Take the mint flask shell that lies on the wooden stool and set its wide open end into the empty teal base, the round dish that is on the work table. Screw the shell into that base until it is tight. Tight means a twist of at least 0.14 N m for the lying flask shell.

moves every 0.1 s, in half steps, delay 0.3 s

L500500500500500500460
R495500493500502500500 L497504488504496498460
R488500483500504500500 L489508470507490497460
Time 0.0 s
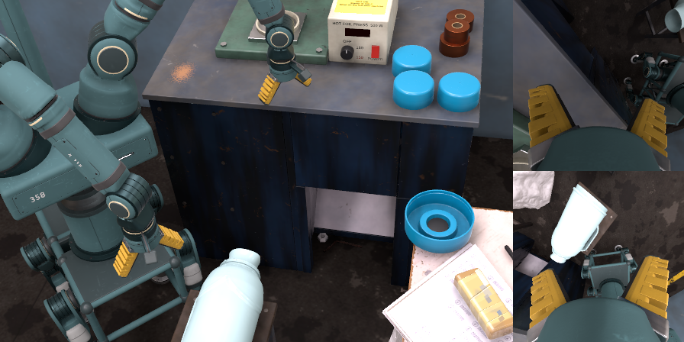C545 R414777471500600500414500449087e365664495 L489784608500600500414500449087e453659607

R483500477500506500500 L480516450510484493500
R482500475500508500500 L474522435508480492460
R483500477500508500500 L470530426505478491471
R480500474500508500500 L466540417499474487500
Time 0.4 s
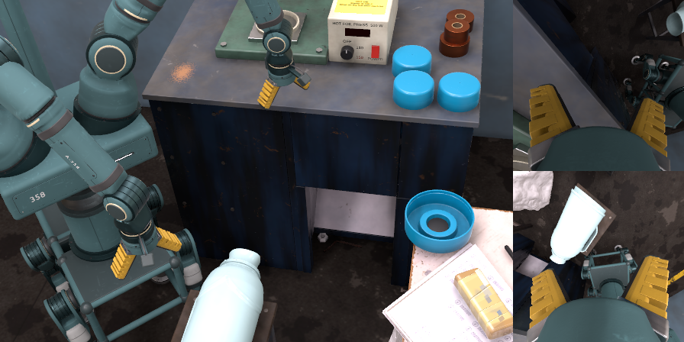C545 R413777469500600500413500451087e364664494 L488786604501600503416503445079e454659604

R473500468500510500500 L460554404490470482500
R468500462500510500500 L456568404481468476500
R464500459500512500500 L453578409475470472500e541576405
R462500458500514500500 L453584418467472471500
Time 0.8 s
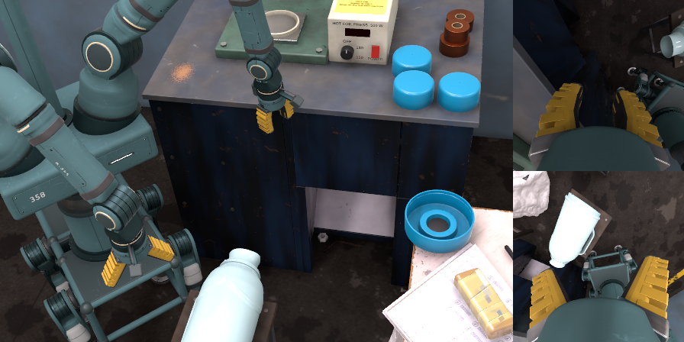C545 R409777464500600500410500456087e362664492 L481793588509599505428510432042e458661585

R460502459500514500500 L453584429461474471500
R458500459500514500500 L455582443455478478500
R456500458500514500500 L457576451451482487500
R453500457500514500500 L463572455446486495500
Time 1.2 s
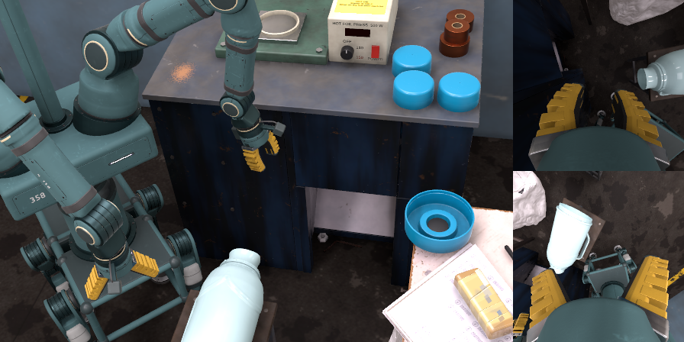C545 R401777455500600500407500464087e357664488 L472809569528595490446507416042e466676566

R454500461500514500500 L471566463444488501500
R450500461500516500500 L475564472442490508500
R451498463500514500500 L477558477444494512500
R449500463500514500500 L479556483446498515500
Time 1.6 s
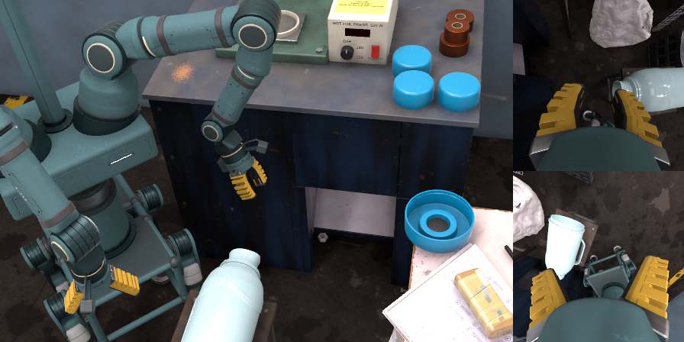C545 R392777447500600500403500474087e352664484 L463825559538585463457481412042e478703569

R451500467501514502500 L480554489447500519500e496596576
R454500470501514502500 L482552493450502526500e489586564
R454500470500514500500 L484552494455504531500e484580553
R453500473500512500500 L487550495458506534500e483572540
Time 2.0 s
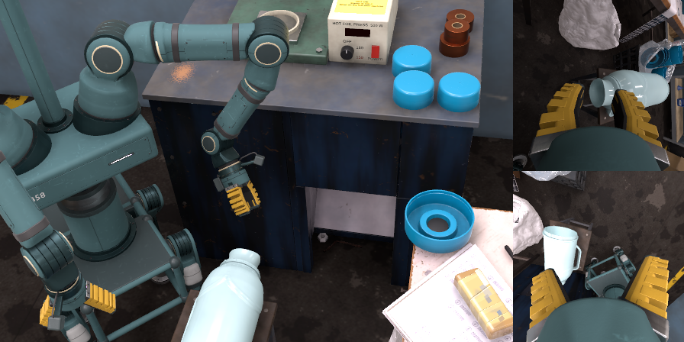C545 R381777439500600500401500485087e346663480 L458837555533568434464444425042e482727585

R456500475498510501500 L490546493461508537500
R458500479498510501500 L494542492465510539500
R463500481500510500500 L496536491471510539500
R466500482500510500500 L498526495479508531500
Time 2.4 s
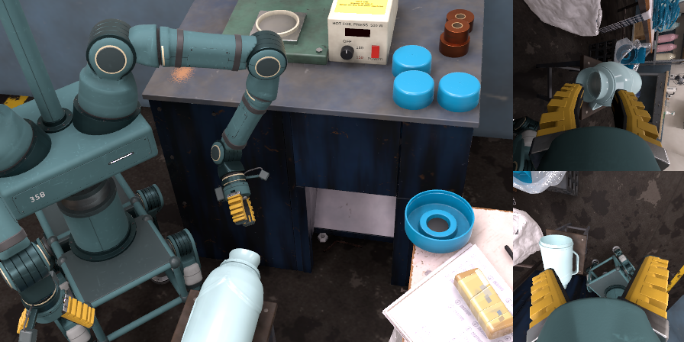C545 R371777433500600500400500494087e341663478 L455847553518549415479417448042e479744596

R469500485500508500500 L497516497485504520500
R481500491 L499508498491502510500
R490500498500502500500 L500504500
hold
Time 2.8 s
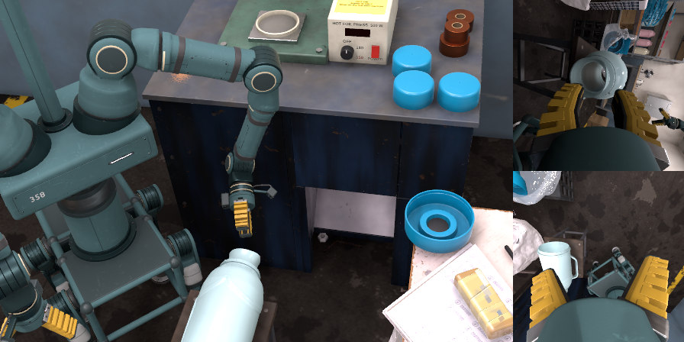C545 R364777429500600500400500501087e337663476 L454854551502534406498406466042e476755597

hold
L500506485
L499510468
L497508449
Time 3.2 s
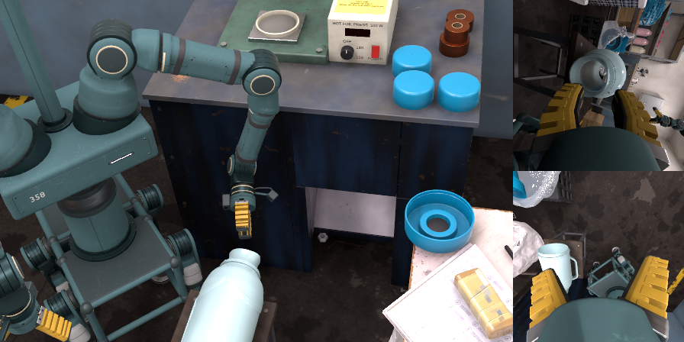C545 R362777429500600500400500502087e335663476 L454855551500532405501405468042e475758597

L496506441
L492502438
L494502446
L495500459
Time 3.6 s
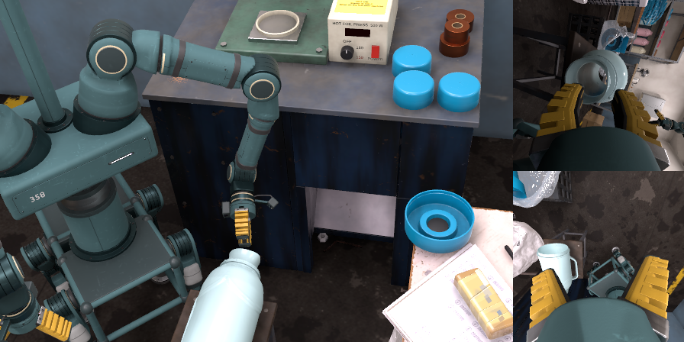C545 R362777429500600500400500502087e336663476 L454856544500532405500405468042e475759594

L497500473
hold
hold
L500500500
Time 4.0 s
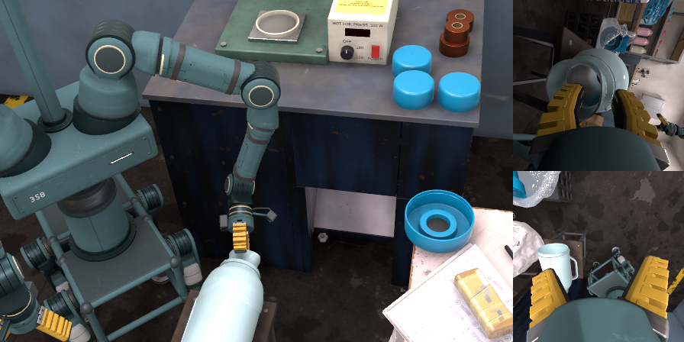C545 R362777429500600500400500502087e336663476 L452857533500532405500405468042e475760587

L500500500500500500460
L500500500500500500460
L500500500500500500460
hold
L500500500500500500461
hold
L500500500
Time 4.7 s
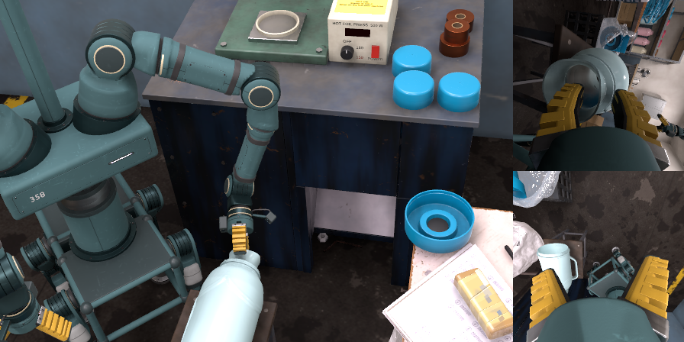C545 R362777429500600500400500502087e336663476 L452857533500532405500405468039e474760587

hold
hold
hold
L499486498506500499500
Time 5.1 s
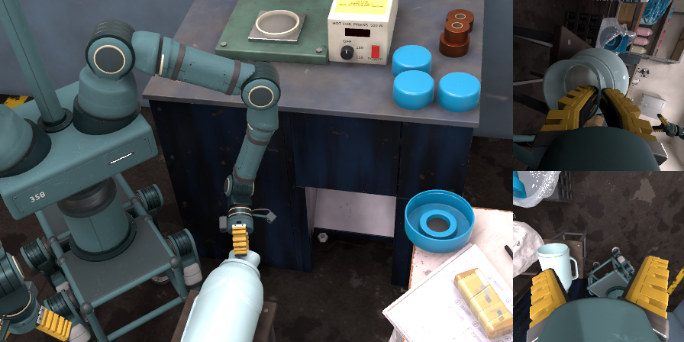C545 R362777429500600500400500502087e336663476 L452857533500532405500405468003e475760587

L498466496512500497500
R499500498 L500440491520500496500
L498420486525500493500
L496404482532500493500
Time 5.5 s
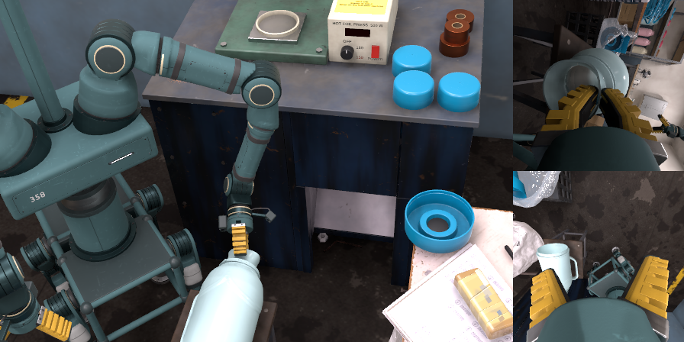C545 R362777429500600500400500502087e336663476 L452855532501534406500406466003e475759587

L494396476537502490500
Re498500501 L492398473537502490500e503352431
L493402468537502490500
L491406465538500492500
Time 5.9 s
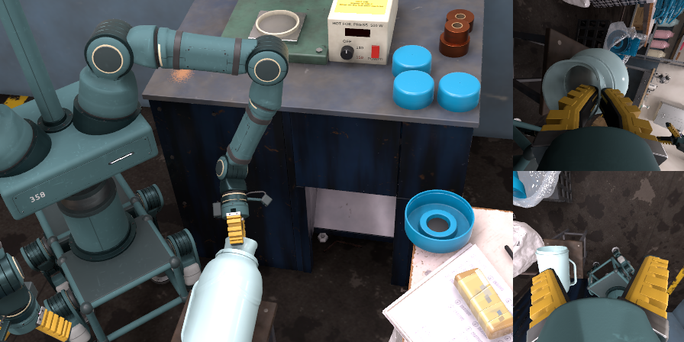C545 R362777429500600500400500502087e335663476 L451837530504552415496415448003e481738583

L491412460538500492500
L490420458539500489500
L491426456539500489500
L489432450539500489500
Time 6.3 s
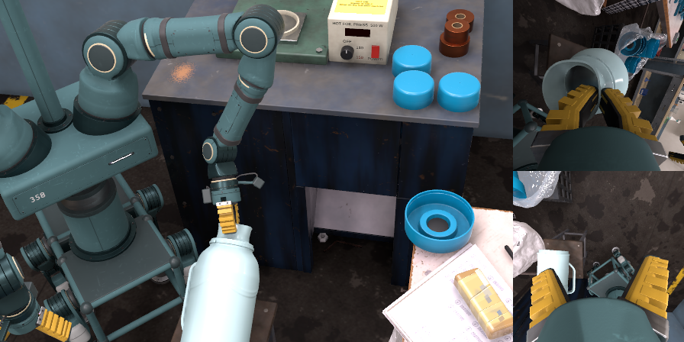C545 R362777429500600500400500502087e335663476 L449817523507573432490432427003e479708568

L489442450539500489500
L489452450537500490500
L492462451534500492500
L492470453531498491500
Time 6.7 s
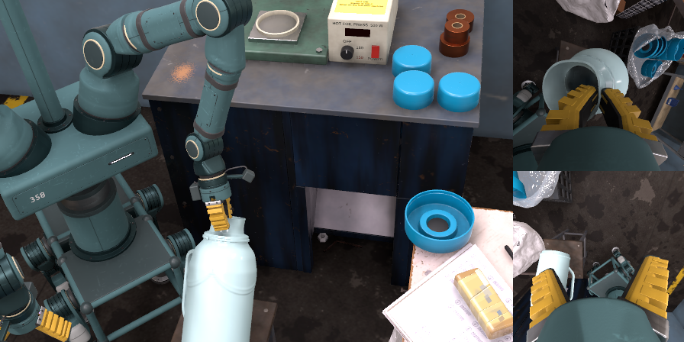C545 R362777429500600500400500502087e335663476 L447802514513588453485455412003e463681550

L491476454531498491500
R500500500 L490480452531500491500
L491482449528500490500
L492482447530500489500
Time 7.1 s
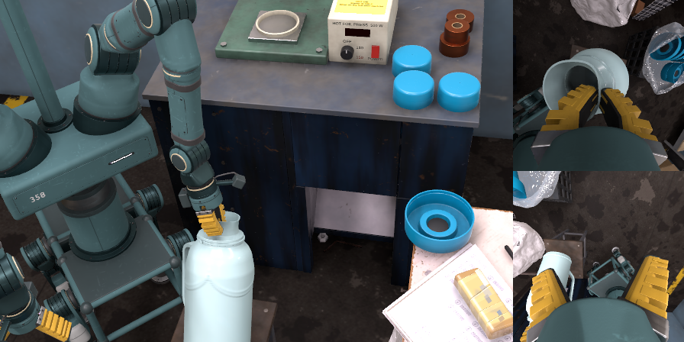C545 R362777429500600500400500502087e335663476 L444795505518595475484478404003e439666534

L494480446532500488500
L492476442536502488500
L496462441536500488500
L499444444536500488500
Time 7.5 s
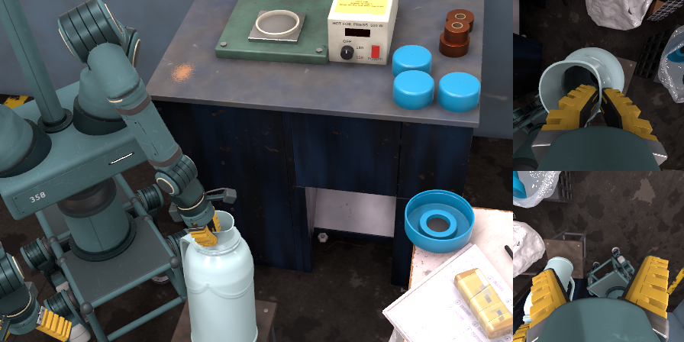C545 R362777429500600500400500502087e335663476 L442791495523597496483500401002e405666517

L506432460529500492500
L509434481519500494500
L513444494
L509462500
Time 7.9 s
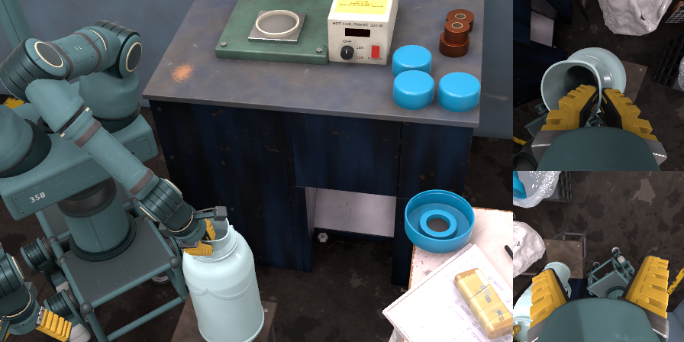C545 R362777429500600500400500502087e335663476 L441782483530593520484525405003e376679508

L504478500
hold
L500498500502500499500
hold
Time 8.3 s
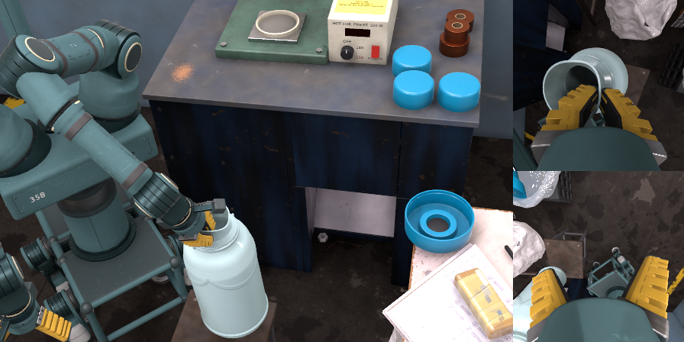C545 R362777429500600500400500502087e335663476 L443772482532592525484531406003e373677510

hold
L505488502
L511476504
L521462508500502500500
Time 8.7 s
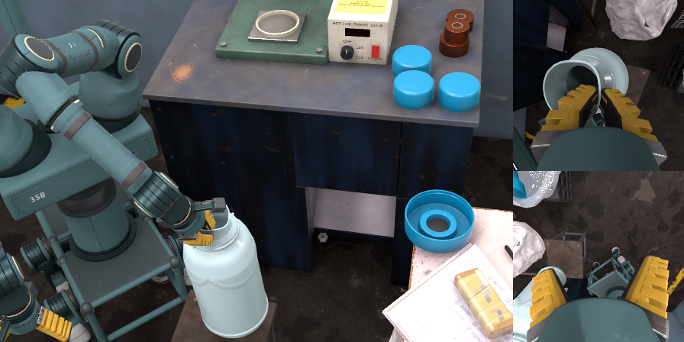C545 R362777429500600500400500502087e335663476 L443772482532591525484531406003e373677510

L530452513502506499500
L547440518502510499500
L562434523500512500500
L576434530501516502500
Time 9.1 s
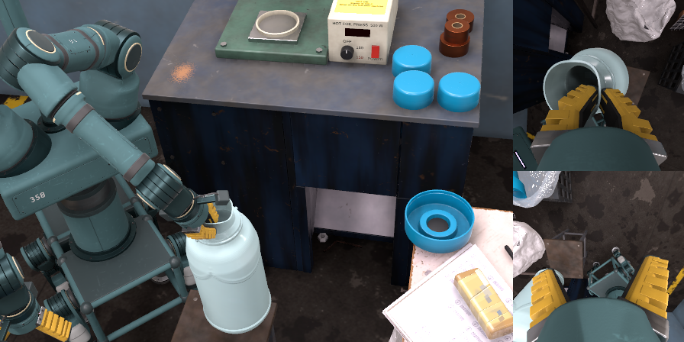C545 R362777429500600500400500502087e335663476 L446766483532591525483531406003e374674511

L586438532503520501500
L591446534502522499500
L594450535500522500500
L594456535500524500500
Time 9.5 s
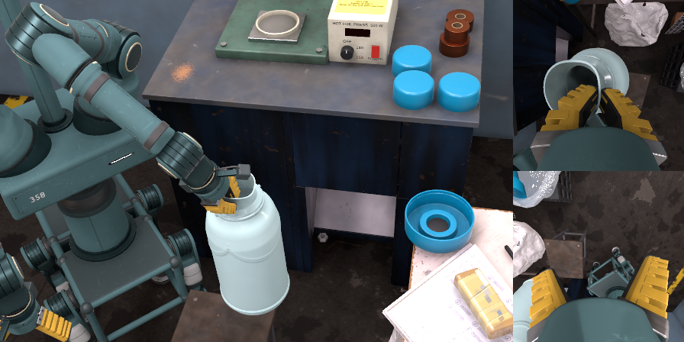C545 R362777429500600500400500502087e335663476 L460753489534592522473531409003e382665517

L599460535500524500500
L599466537502524499500
L602468538502524499500e576486534
L600474539500524500500e576492534
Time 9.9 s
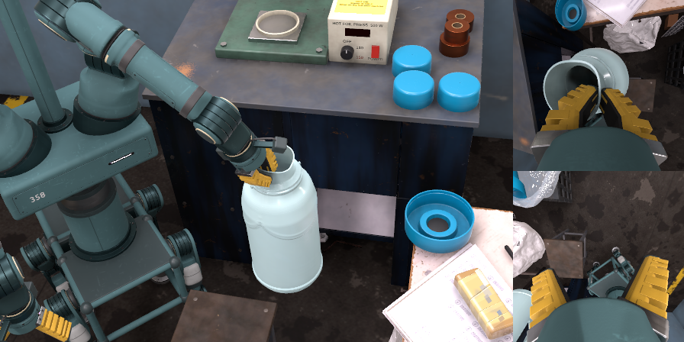C545 R362777429500600500400500502087e335663476 L480743496537592515458531415003e396657524

L600476539500524500500e580496539
L602480538500526500500e581502541
L605482539500524500500e581508541
L605486539500524500500e582516538
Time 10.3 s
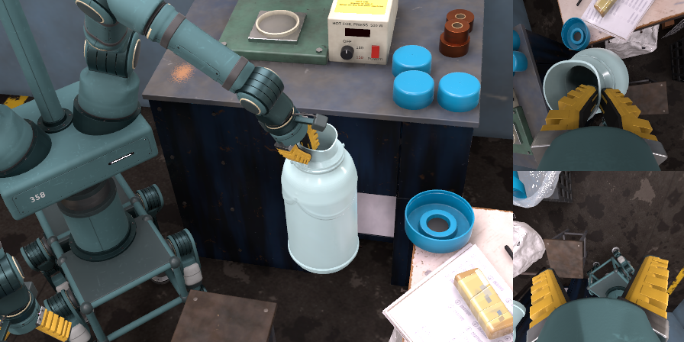C545 R362777429500600500400500502087e335663476 L502737504538592509443531424003e413654531

L605488541500522500500e581522536
L602494538500520500500e578530533
L602496538500520500500e579538531
L602500538500518500500e578548529
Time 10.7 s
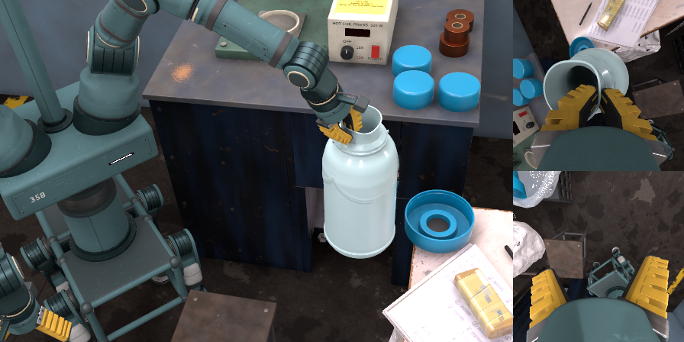C545 R362777429500600500400500502087e335663476 L526734513538592502429531437003e435657541

L602502538499516498500e577558527
L599508537499514498500e577568525
L591512532499510498500e573574522
L581514530e569580518
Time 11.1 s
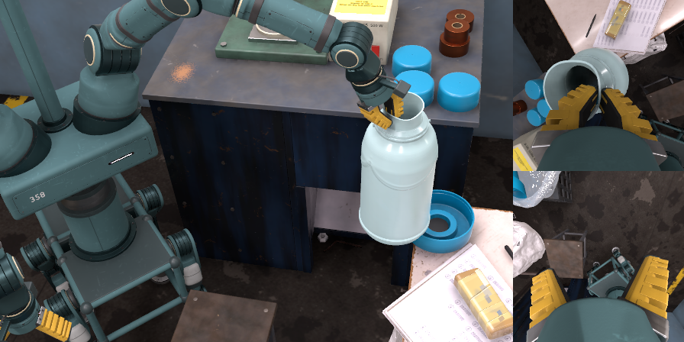C545 R362777429500600500400500502087e335663476 L545734520538593497422530445003e447664546

L570516524
L554518518
L539516514
L524512509
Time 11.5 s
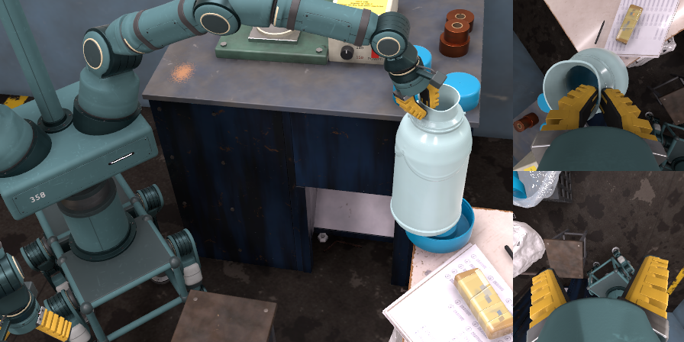C545 R362777429500600500400500502087e335663476 L564736527538592495419530450003e463679551

L513510505
hold
hold
hold
